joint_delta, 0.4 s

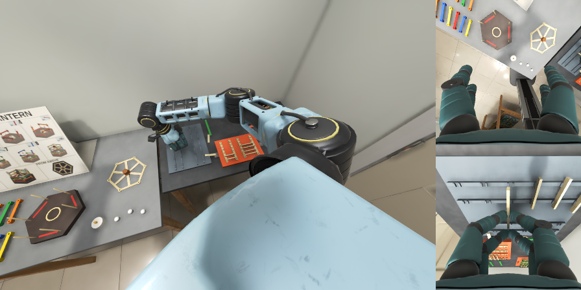R joints 61 32 -77 81 63 -101 78, 482 -210 863, -16 -26 -95, 86 -51 0, 0, tips 19 -8 131, 19 8 131, -19 6 130, -19 -6 130. L joints 98 40 -70 76 -90 116 -53, 534 251 1180, 0 0 -100, 0 -100 0, 112, tips 19 66 131, 19 -66 131, -19 -66 131, -19 66 131. Torso joints 743. Base. Head -47 57. Camera 104 -50 1430, 38 -40 -84, -73 -69 0

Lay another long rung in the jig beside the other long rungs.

R456740515718546516484500t500504499i500492497m500496498r500504498 B500500500 E500500
